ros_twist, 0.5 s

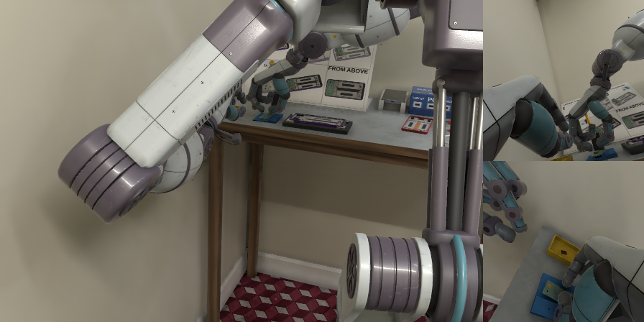R 640 345 836, 0 0 -100, 33 94 0, 2, tips 24 42 133, 27 74 135, 9 54 93. L 519 407 887, 88 -31 -36, -41 -10 -91, 0, tips 22 -45 154, 25 -71 155, 9 -55 93. Base. Camera -817 214 1254, 92 13 -37, 15 -99 3

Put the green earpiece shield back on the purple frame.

right_twist: {linear: {x: -0.001, y: -0.001, z: -0.008}, angular: {x: 0.00, y: 0.00, z: 0.00}}
right_gripper: {position: 0.000}
right_thumb: {thumb_x: 0.000, thumb_y: 0.008, thumb_z: -0.004}
right_index: {index_x: 0.002, index_y: -0.007, index_z: -0.003}
right_middle: {middle_x: -0.001, middle_y: -0.001, middle_z: -0.008}
left_twist: {linear: {x: 0.000, y: 0.000, z: 0.000}, angular: {x: 0.00, y: 0.00, z: 0.00}}
left_gripper: {position: 0.001}
left_thumb: {thumb_x: 0.000, thumb_y: 0.000, thumb_z: 0.000}
left_index: {index_x: 0.000, index_y: 0.000, index_z: 0.000}
left_middle: {middle_x: 0.000, middle_y: 0.000, middle_z: 0.000}
cmd_vel: {linear: {x: 0.000, y: 0.000}, angular: {z: 0.000}}
